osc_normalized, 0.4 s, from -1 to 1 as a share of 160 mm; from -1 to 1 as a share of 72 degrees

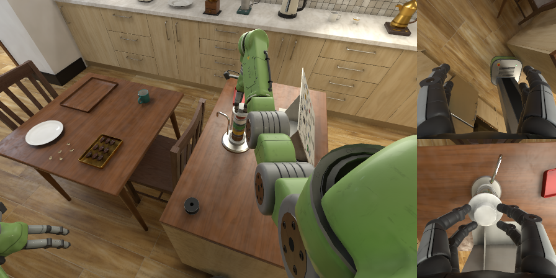R 610 -470 235, 0 0 -100, 68 -73 0, 45, tips 18 -35 146, 18 26 146, -18 27 145, -18 -26 146. L 416 307 202, 0 0 -100, 0 -100 0, 126, tips 18 74 147, 18 -74 147, -18 -74 147, -18 74 147. Base. Head -28 50. Camera 102 -37 796, 57 -30 -77, -47 -88 0

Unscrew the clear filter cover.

[-0.005, 0.008, -0.003, 0.000, 0.000, 0.000, 0.24, 0.000, -0.051, 0.016, 0.000, 0.137, 0.034, 0.000, 0.130, 0.033, 0.000, -0.138, 0.037, 0.000, 0.000, 0.000, 0.000, 0.000, 0.000, -1.00, 0.000, 0.000, 0.000, 0.000, 0.000, 0.000, 0.000, 0.000, 0.000, 0.000, 0.000, 0.000, 0.000, 0.000, 0.000, 0.000, 0.000]
